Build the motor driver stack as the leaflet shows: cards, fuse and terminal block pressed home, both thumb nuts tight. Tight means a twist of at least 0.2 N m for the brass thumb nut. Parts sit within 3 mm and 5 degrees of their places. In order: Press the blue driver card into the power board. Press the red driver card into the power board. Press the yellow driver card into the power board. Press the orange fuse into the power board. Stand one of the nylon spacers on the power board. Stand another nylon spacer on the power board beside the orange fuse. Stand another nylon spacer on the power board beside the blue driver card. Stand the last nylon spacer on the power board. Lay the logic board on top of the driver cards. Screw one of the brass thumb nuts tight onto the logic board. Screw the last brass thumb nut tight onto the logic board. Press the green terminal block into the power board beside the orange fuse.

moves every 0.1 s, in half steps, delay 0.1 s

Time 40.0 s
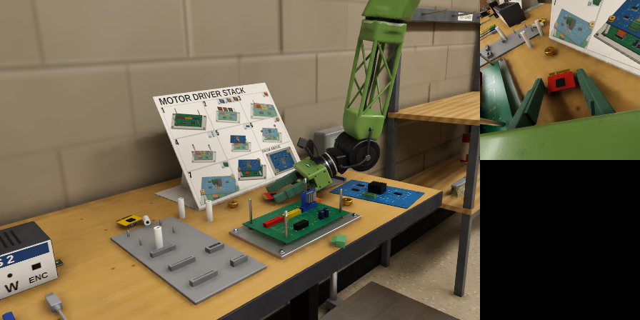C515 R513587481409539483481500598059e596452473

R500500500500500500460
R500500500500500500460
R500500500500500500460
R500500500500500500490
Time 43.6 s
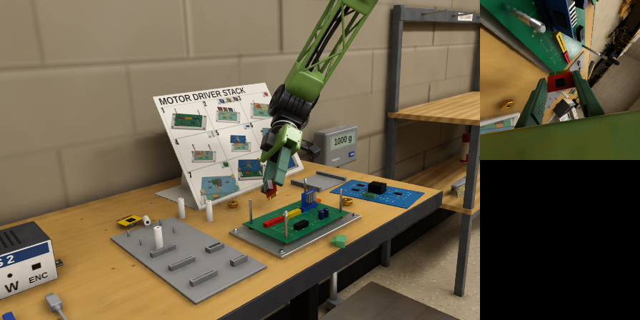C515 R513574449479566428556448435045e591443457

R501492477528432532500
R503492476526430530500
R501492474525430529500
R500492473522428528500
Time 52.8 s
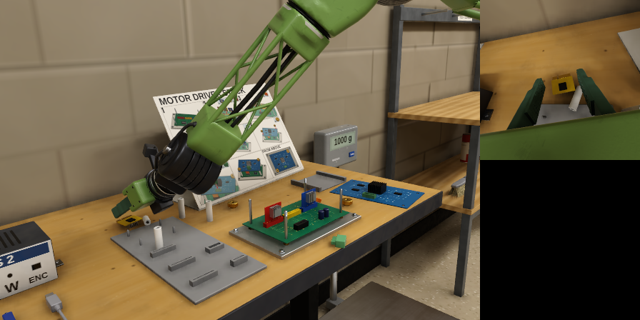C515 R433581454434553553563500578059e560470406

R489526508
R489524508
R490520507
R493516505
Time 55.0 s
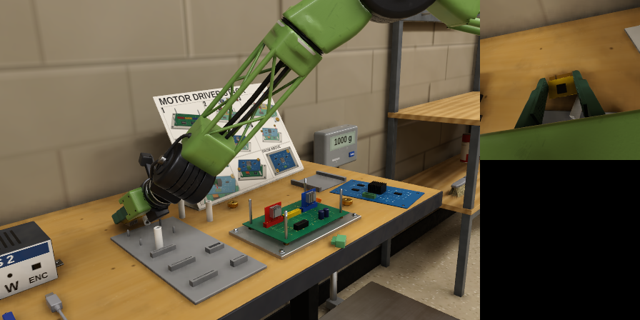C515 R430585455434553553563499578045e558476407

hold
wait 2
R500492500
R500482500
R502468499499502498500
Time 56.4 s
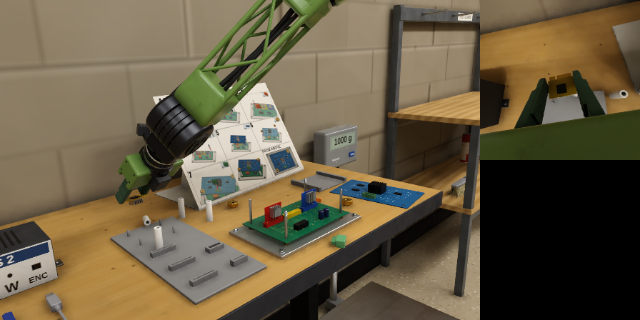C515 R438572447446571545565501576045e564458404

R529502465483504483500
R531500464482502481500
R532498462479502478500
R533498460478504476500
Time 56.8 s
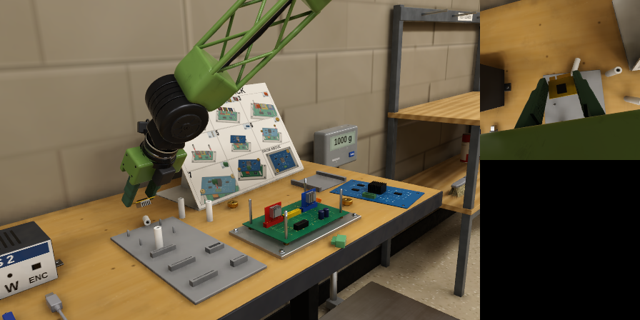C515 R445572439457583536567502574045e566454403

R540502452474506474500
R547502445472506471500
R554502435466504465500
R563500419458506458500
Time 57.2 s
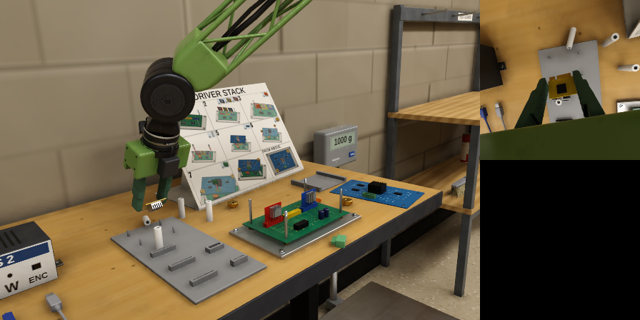C515 R454572428477595519570502571045e567452402

R571498406452506453500
R578494393447506449500
R580494392446506448500
R576496400449506448500
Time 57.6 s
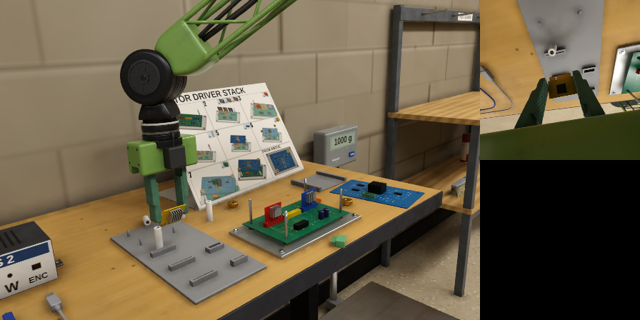C515 R470571406511598485574503567045e565456402

R566504417454504456500
R549522438466502465500
R532538462478502476500
R516552481488502486500
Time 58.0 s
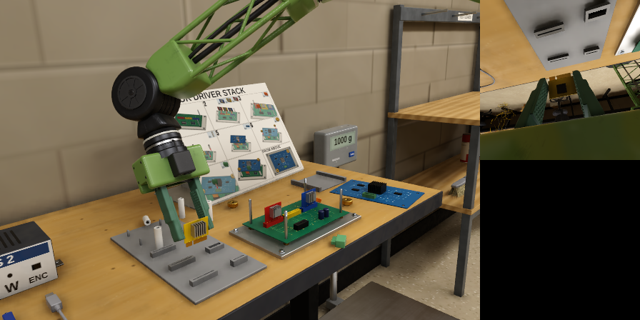C515 R480575392533586461576501566045e561467403

R507550495
R503538500
R501524502
hold
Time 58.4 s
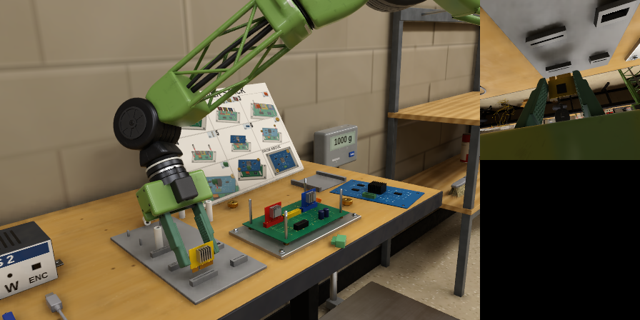C515 R481583391535584459576501565045e559472404

R500502500
hold
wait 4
R500506500501500502500
R500512500
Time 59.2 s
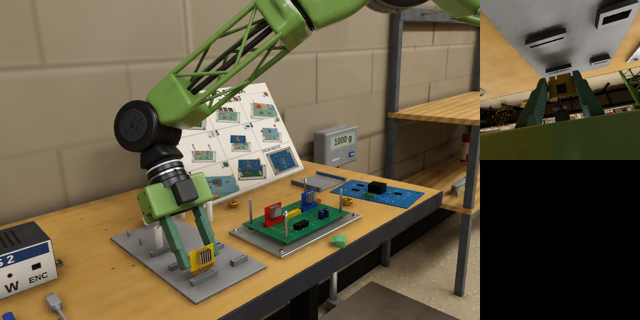C515 R481583391534584459576501565045e559472403

R500514500501500502500
R500514500
R500512500
R500510500
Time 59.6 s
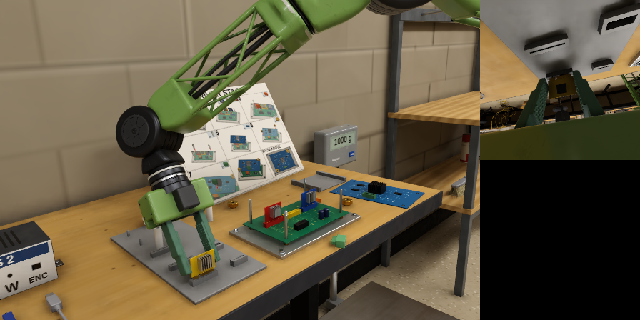C515 R481586391534585459576501565045e558474403

hold
hold
hold
R500500500500500500510
R500500500500500500508
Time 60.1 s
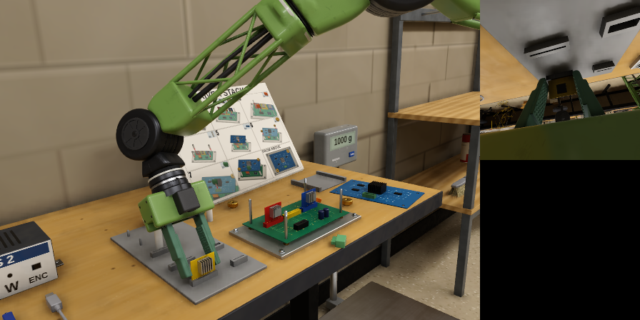C515 R481587391534585459576501565045e558474403

hold
hold
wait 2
R497494502
R495486506
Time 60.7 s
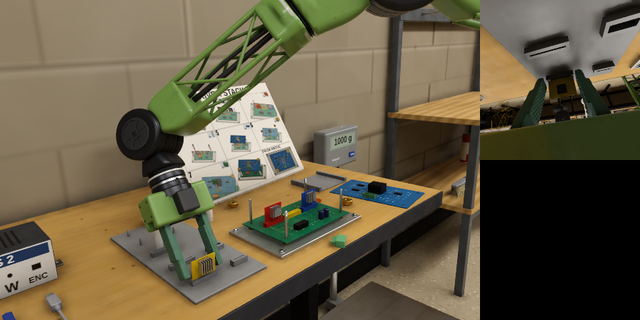C515 R481586391534585459576501565053e558474403

R494470509
R493454510
R493438507505498504500
R495434506512496506497
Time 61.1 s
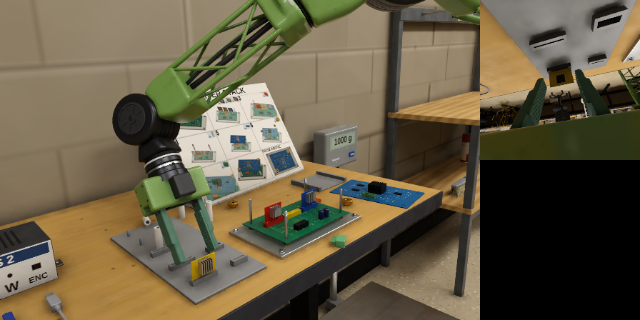C515 R479578393533586461576501565053e560469404

R500444507522492514500
R504468517532486521496
R505488535544476530500
R504502554549470539497
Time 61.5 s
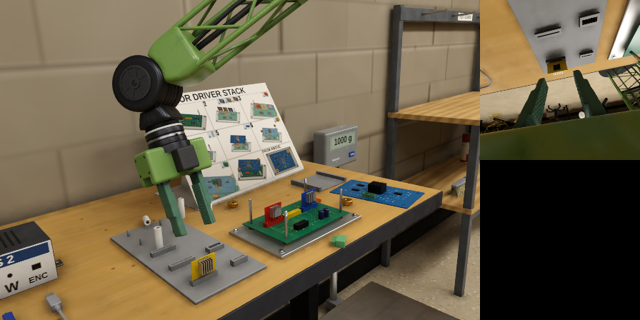C515 R480570397522596484569496573048e566453397

R502510565548462544500
R504506571544456545497
R502506558538450544500
R498506536530446542497
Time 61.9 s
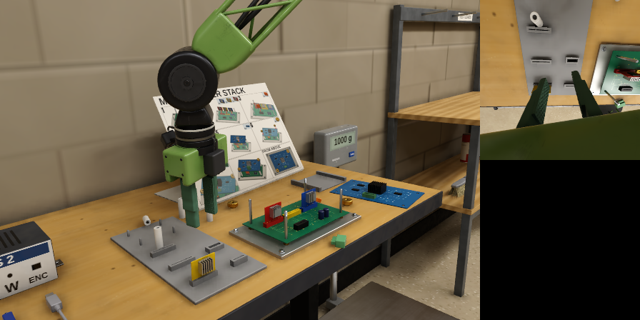C515 R480572411491598516546490588042e575436393

R499506506522442538500
R499506481514442534496
R501506460505446528500
R502506452499452523497
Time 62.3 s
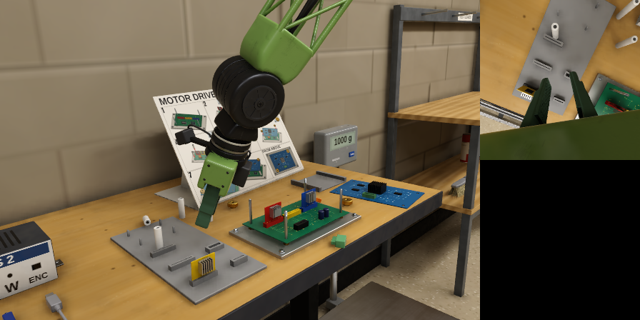C515 R480573408460590516510487599035e581428392

R501506450497458520500
R500506451496462518500
R499508454493464517500
R500506458490462517497
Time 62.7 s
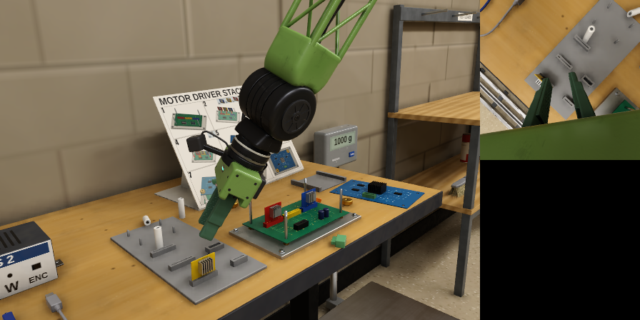C515 R480574398446584500483489598032e582426393

R497508465486458518500
R499510474482454520500
R501510484479452522500
R506506488478452521500
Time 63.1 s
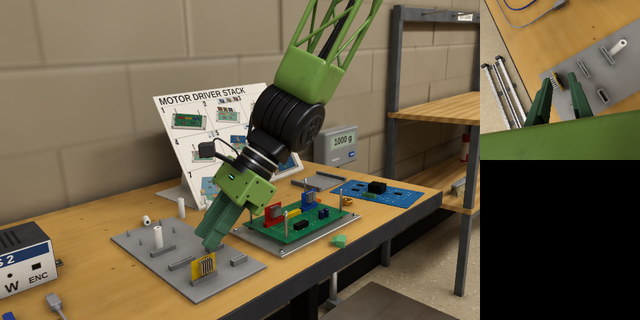C515 R480575392439574472453495588029e580430401

R511506495479462515500
R510504497484472512500
R506500498490484507500
R501502502
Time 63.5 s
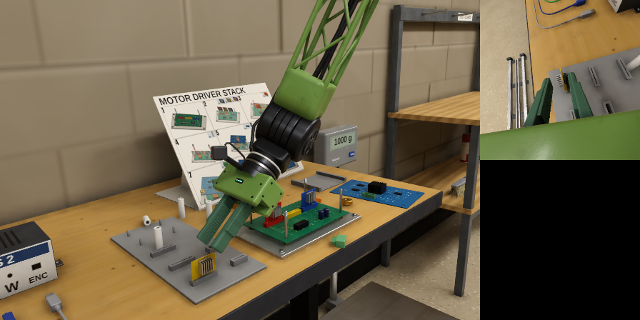C515 R482576390441565451436499577029e578436409

hold
hold
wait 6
R497500500
hold
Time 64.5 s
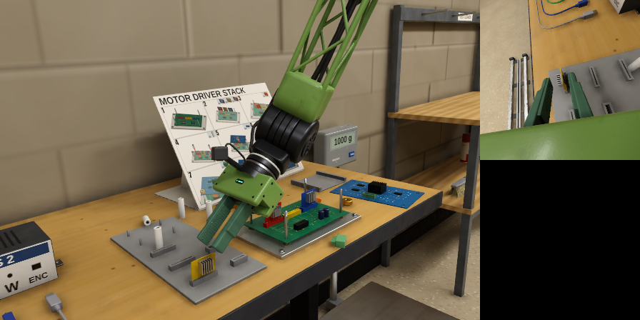C515 R482576391441564451435500576029e578436410

hold
hold
R496510498500498500500
R493522493
R487536489
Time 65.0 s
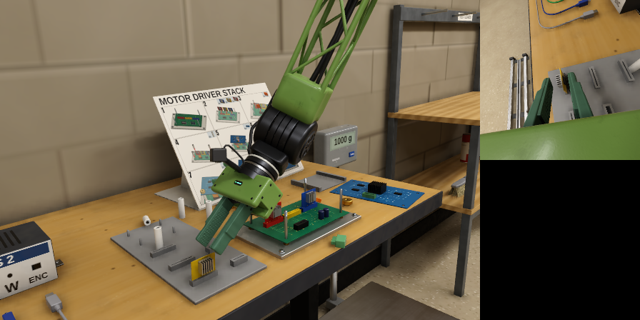C515 R481578390442564450435500576029e576438410

R486538488
R487532492
R492518496
R498506497
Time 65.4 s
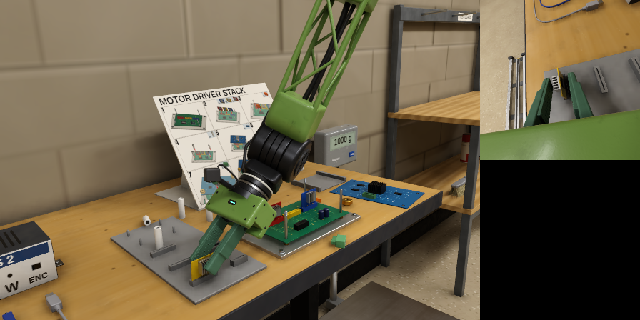C515 R478584388442564450435500576029e573444409

hold
hold
R501500502500500500471
hold
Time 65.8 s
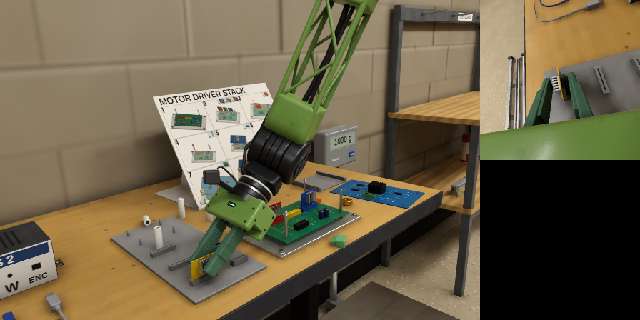C515 R478584388442564450435500576026e573444409

R500500500
hold
hold
hold
R500496500
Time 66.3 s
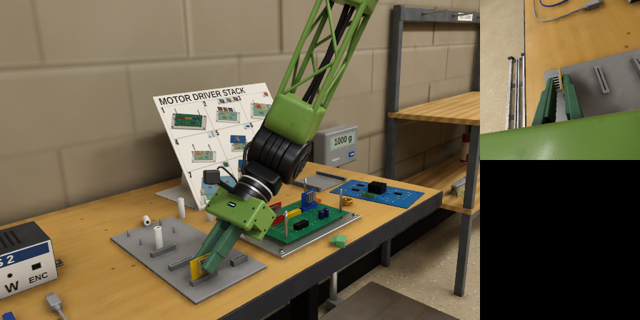C515 R478585388442564450435500576014e573444409

R500492500
R501484502
R505476507
R515466521
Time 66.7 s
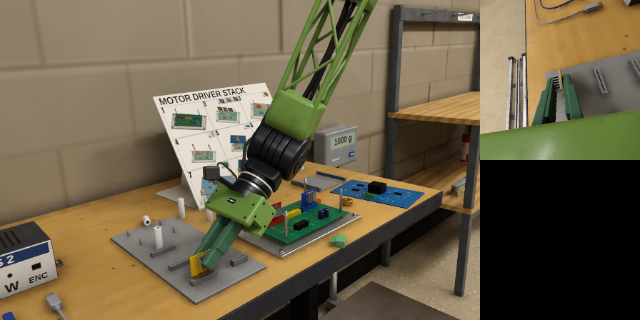C515 R479581388442564450435500576014e574442409

R528462536
R545464556
R558466572
R567470585
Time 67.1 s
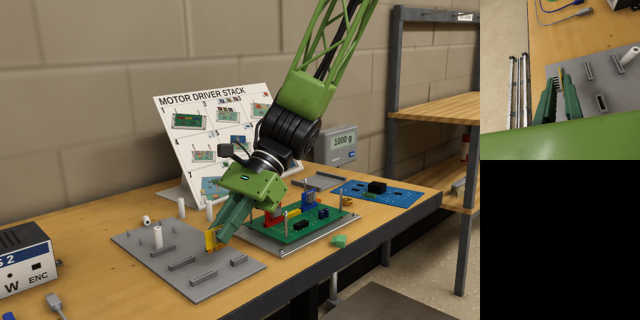C515 R488574400442564450435499576014e581433417

R573474588
R573474588
R574474590
R572474591
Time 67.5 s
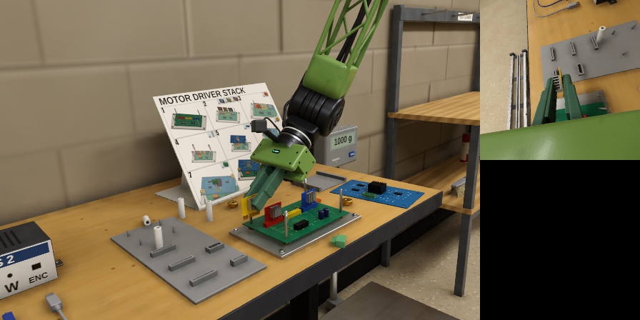C515 R503568419442564450435500576014e591426430

R571478590
R567486580
R557498567499500498500
R540518550
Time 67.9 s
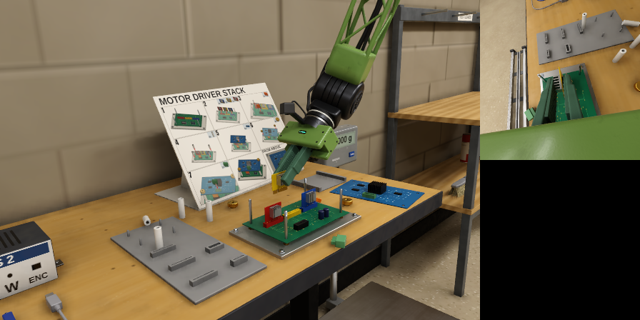C515 R517565436442564450435500576014e601421443

R526534533
R513546515
R505548507
R501540502
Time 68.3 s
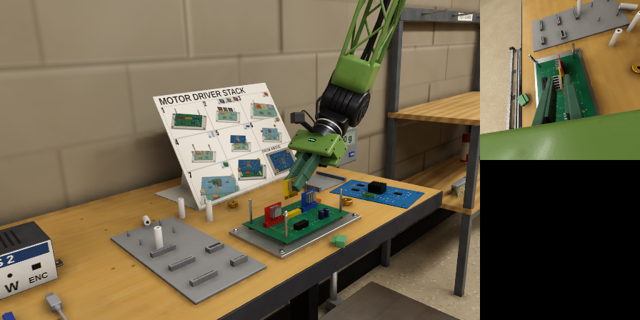C515 R521573440442564450435500576014e599427449

R500526500
R500510500
R500504500
hold
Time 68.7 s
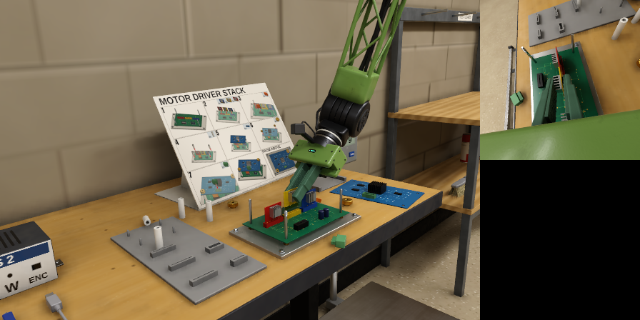C515 R521577440442564450435500576014e597430450

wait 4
R500502500
R500504500
R500506500
R500508497
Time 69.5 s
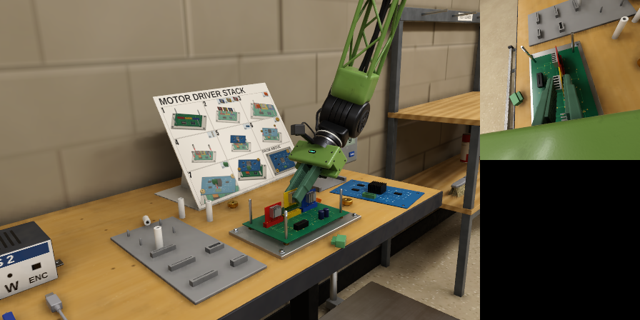C515 R521577440442564450435500576014e597430450

R500510497
R500510500
R500510503
R500510500
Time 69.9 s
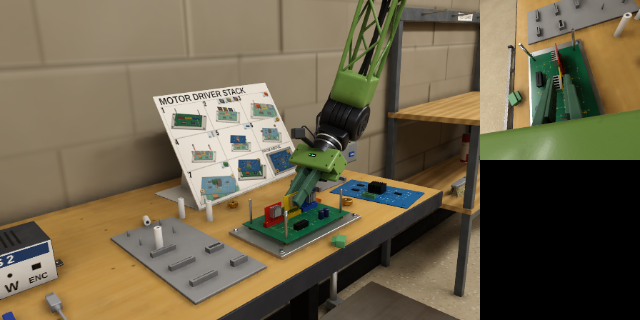C515 R521580440442564450435500576014e596432451

R500510500
R500510500
R499510498
R499512498502500499500
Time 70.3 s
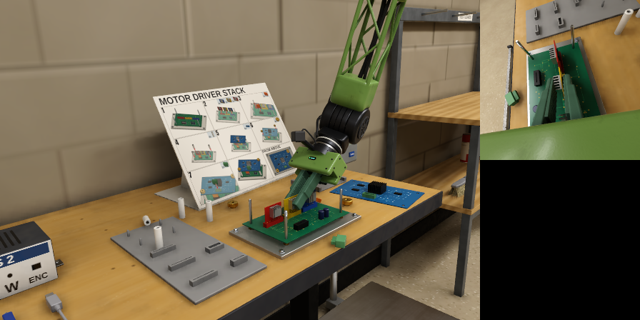C515 R521581440442564450435500576014e595433451

R499512498
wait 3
R499508498
R500504500
R500498500
R501494502
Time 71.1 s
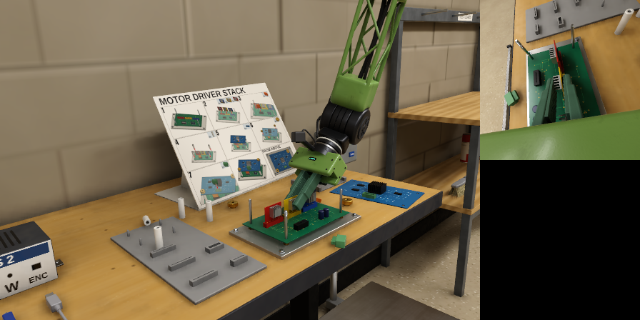C515 R521581440442564450435500576014e595433451

hold
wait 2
R501496502500502500510
R500498500500502500508
hold
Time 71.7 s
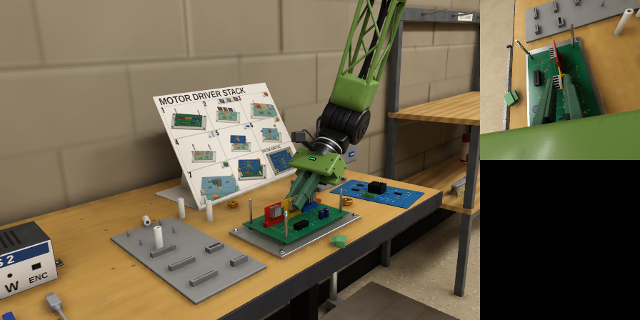C515 R521581440441564450435500576021e595433451

hold
hold
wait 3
R500494500
R500486500
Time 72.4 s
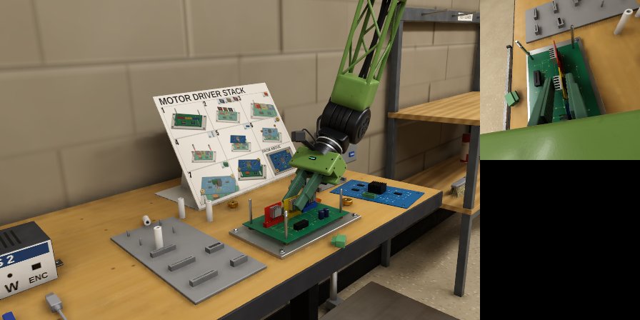C515 R521580440442564451435500576022e595432450

R500470500
R501456502
R510446510498504501500
R518444522492508503505
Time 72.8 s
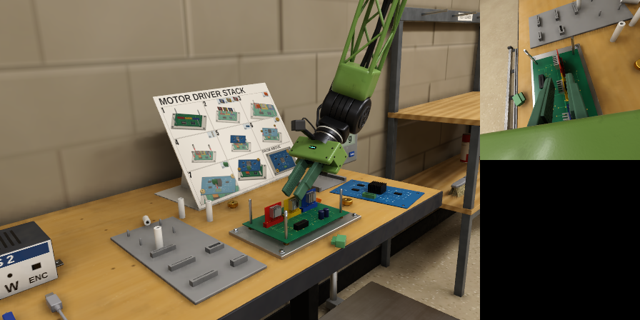C515 R521572441441564451436500577022e600426449

R533454543486514505500
R544470562480522507510
R561484582474530509500
R569496593473536510503
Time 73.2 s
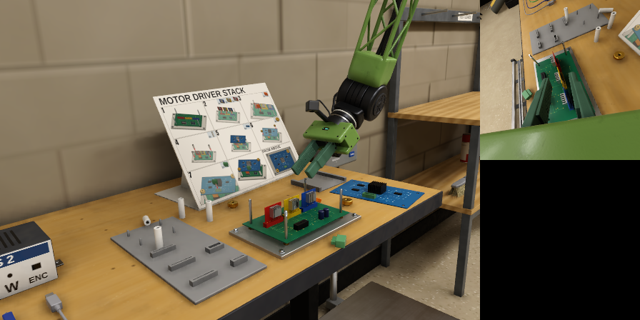C515 R531564453431555453449508585032e609422459

R569506593474536511500
R560514585476532512500
R544528565480526509500
R524540544485518506500
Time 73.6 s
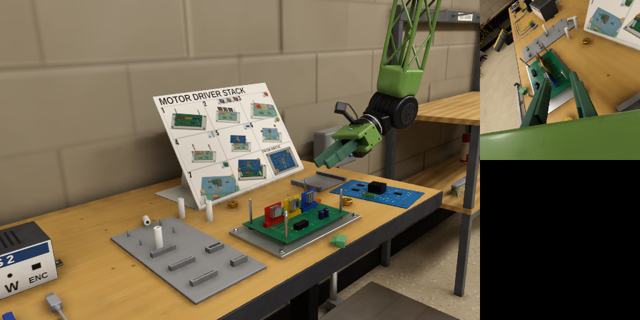C515 R543567471417541463469521593035e616429476

R504546519492510503500
R492548503
R488538496
R490526497
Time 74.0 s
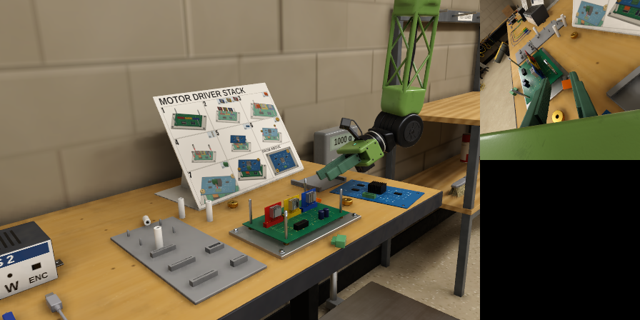C515 R543577473415539465473524593035e612438481

R496512498
hold
hold
hold
